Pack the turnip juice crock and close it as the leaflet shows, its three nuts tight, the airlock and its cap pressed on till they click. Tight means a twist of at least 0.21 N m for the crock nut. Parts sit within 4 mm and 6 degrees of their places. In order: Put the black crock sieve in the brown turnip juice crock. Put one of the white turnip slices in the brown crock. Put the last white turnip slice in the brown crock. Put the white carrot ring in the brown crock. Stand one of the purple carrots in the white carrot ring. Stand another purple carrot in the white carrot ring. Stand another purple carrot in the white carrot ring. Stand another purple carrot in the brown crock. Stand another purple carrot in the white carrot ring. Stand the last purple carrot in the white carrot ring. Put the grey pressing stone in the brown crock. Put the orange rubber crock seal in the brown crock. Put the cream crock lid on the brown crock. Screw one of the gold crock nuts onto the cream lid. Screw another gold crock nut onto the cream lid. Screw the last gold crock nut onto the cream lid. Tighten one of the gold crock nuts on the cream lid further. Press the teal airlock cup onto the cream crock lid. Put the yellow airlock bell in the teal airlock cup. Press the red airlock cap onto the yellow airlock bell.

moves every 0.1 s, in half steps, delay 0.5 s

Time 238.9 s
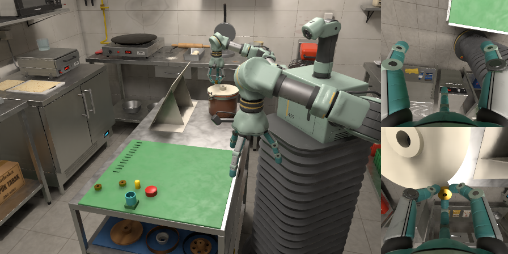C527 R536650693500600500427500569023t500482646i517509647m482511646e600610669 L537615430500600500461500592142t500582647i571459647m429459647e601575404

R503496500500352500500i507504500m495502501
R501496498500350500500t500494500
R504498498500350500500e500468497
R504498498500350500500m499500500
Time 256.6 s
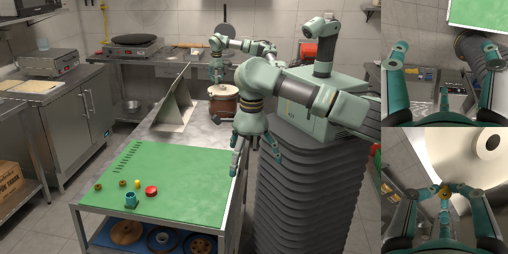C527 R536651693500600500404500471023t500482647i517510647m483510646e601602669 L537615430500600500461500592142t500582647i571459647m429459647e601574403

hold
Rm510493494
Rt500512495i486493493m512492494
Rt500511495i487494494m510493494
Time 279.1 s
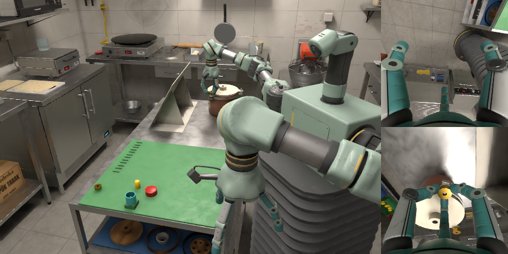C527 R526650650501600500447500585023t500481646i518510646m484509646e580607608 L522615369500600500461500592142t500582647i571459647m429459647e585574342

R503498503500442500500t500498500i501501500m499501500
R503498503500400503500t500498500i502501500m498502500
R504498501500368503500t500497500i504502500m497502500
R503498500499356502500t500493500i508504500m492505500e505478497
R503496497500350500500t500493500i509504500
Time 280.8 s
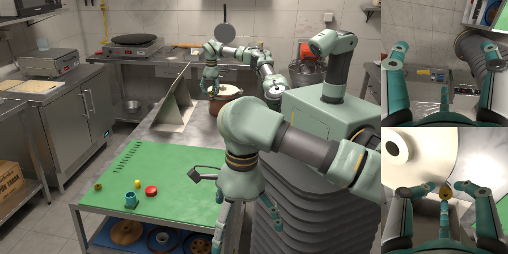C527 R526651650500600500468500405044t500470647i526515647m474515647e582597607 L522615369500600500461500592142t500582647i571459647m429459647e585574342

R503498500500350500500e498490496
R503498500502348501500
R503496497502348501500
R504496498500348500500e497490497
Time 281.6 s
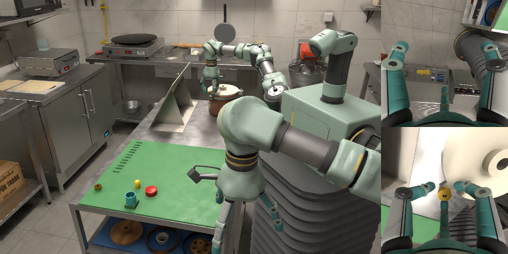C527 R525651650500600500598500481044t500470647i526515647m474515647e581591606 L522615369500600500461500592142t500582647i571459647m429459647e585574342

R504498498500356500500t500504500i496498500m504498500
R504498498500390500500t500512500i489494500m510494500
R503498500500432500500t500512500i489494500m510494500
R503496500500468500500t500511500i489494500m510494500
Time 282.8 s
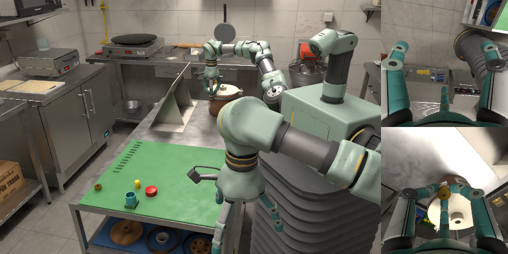C527 R526651650500600500508500600024t500479646i517510646m482510646e580587605 L522615369500600500461500592142t500582647i571459647m429459647e585574342

R503494500500628500500
R503494500500636500500m511491494
R503494500502638501500e500512503
R503494500502640501500
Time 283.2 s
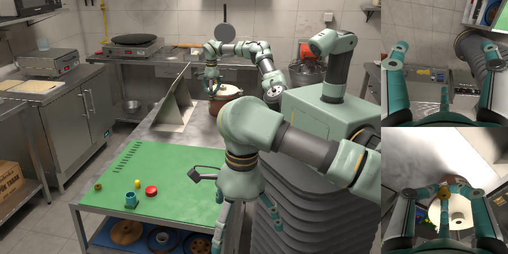C527 R526651650500600500514500599024t500479646i517509645m483510645e580587605 L522615369500600500461500592142t500582647i571459647m429459647e585574342

R504494498502640501500
R503494500500640500500i489493495m512490493e499510502
R503494500500638500500
R503494500500638500500
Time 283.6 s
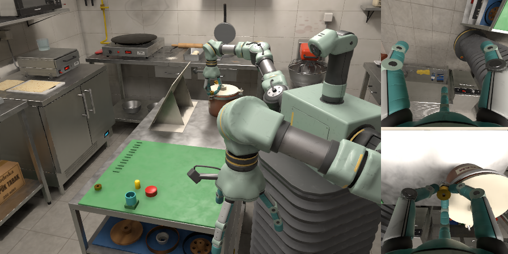C527 R526651650500600500574500567024t500479646i516509645m483510645e581589606 L522615369500600500461500592142t500582647i571459647m429459647e585574342

R503494500500638500500e502516501
R503494500500640500500
R503494500500640500500
R503494500500640500500e497516503
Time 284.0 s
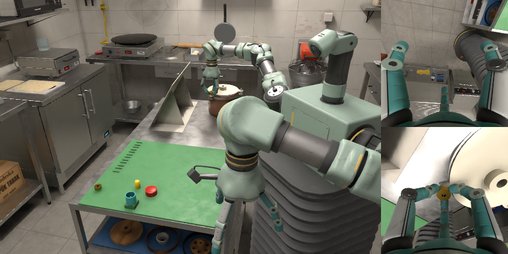C527 R526651650500600500600500494024t500479646i516509645m483510646e581590606 L522615369500600500461500592142t500582647i571459647m429459647e585574342

R503494500502640501500t500510495i488493493m512489492
R503494500502640501500
R503494500500640500500e499518502
R503494500500638500500
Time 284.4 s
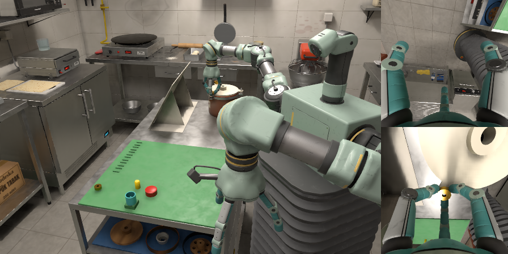C527 R526651650500600500567500425024t500480646i516509646m482511646e582593607 L522615369500600500461500592142t500582647i571459647m429459647e585574342

R503494500500638500500
R503494500500638500500e495520503
R503494500500640500500
R503494500500640500500
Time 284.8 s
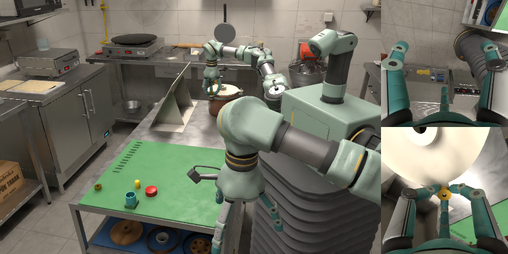C527 R526651650500600500494500400024t500480646i516510646m482510646e582595607 L522615369500600500461500592142t500582647i571459647m429459647e585574342

R503494500500640500500e493522502
R503494500500640500500
R503494500500640500500
R504492501500640500500
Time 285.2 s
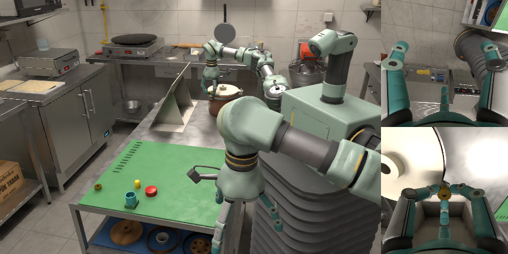C527 R526651650500600500425500433024t500480646i517510646m483510645e582598607 L522615369500600500461500592142t500582647i571459647m429459647e585574342

R504494501500638500500e492526501
R504494501500616500500
R503494500500574500500
hold
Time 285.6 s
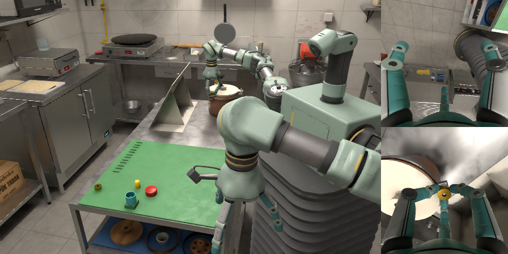C527 R526651649500600500400500506024t500480646i517510646m483509645e582602608 L522615369500600500461500592142t500582647i571459647m429459647e585574342

Ri488492493m511491494
hold
hold
R503492500502494501500t500509496i491494495m509494495
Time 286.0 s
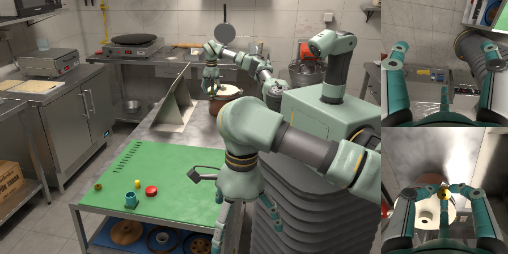C527 R526651650500600499430500571024t500479646i517509646m483509645e581606608 L522615369500600500461500592142t500582647i571459647m429459647e585574342

R503492500502482501500t500503499i497498499m503498499
R506492499503442500500t500499500i501500500m499500500
R506492499503402500500t500498500i502501500m498501500
R504494498501370498500t500497500i503501500m497502500e503478497
R504496498500356500500t500496500i503501500m496503500
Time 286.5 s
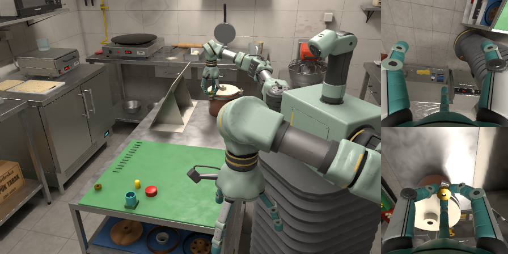C527 R525651650500600499437500577024t500479646i517509645m483509645e581606608 L522615369500600500461500592142t500582647i571459647m429459647e585574342

R504498498500352500500t500495500i506503500m495504501
R504498498500352500500t500496500i505504500m495504501
R503496497501352498500t500497500e500478497
R501494498501352498500
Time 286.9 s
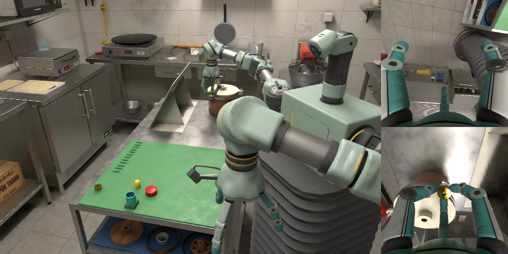C527 R526650650500600501419499559027t500477646i519510646m482509645e581605608 L522615369500600500461500592142t500582647i571459647m429459647e585574342

R501496498501352498500m499501500
R503496500500352500500e497482497
R504496498500352500500
R504496498500352500500
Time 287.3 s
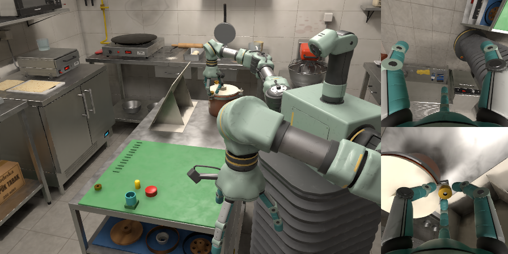C527 R526650650500600500402500481039t500472646i524513646m477513646e582600608 L522615369500600500461500592142t500582647i571459647m429459647e585574342

R504496498501352498500
R504496498501352498500e497486497
R504496498500352500500
R503496500500352500500
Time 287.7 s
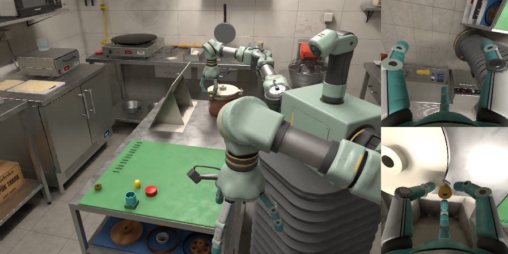C527 R526650650500600501448501414043t500471646i525515646m475514646e582597607 L522615369500600500461500592142t500582647i571459647m429459647e585574342

R503496500500352500500
R503496500501352498500e494488498
R504496498500352500500
R504498498500352500500
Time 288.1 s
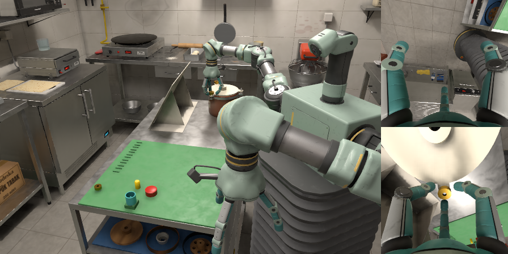C527 R526650650500600501529501404043t500471646i525515646m475514646e582593607 L522615369500600500461500592142t500582647i571459647m429459647e585574342

R504498498500352500500
R501498498500352500500e494492498
R501498498501352498500
R501498498500352500500
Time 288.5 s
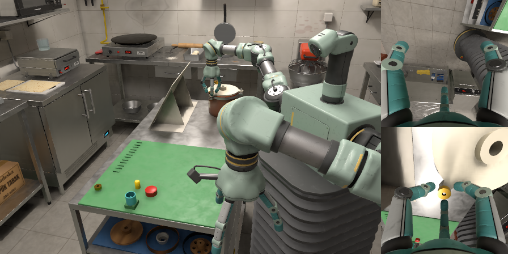C527 R526650650500600501591500458043t500471646i525515646m475514646e582591606 L522615369500600500461500592142t500582647i571459647m429459647e585574342

R503498500500352500500e494494498
R503496500500360500500t500503500i497498500m503499500
R504496498500394500500t500511500i491494500m510495500
R504496498500434500500i491494500
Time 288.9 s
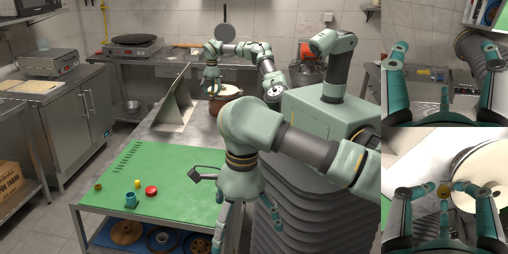C527 R526650650500600501592500539043t500471646i525515646m475514646e582589606 L522615369500600500461500592142t500582647i571459647m429459647e585574342

R504496498500468500500t500511500i490494500m510494500
Rt500501499i498499499m501499499
Rt500505497i493496496m506496496
Rt500510494i487492491m512493492
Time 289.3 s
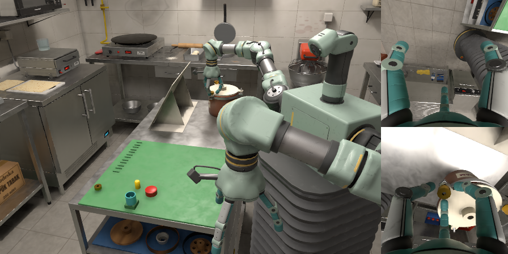C527 R526650650500600500533500594042t500471646i525515646m475514646e581587605 L522615369500600500461500592142t500582647i571459647m429459647e585574342

Rt500509495i488493493m511494494
Rt500507497i492495496m508496496
R504496498500524500500
R504496498500566500500
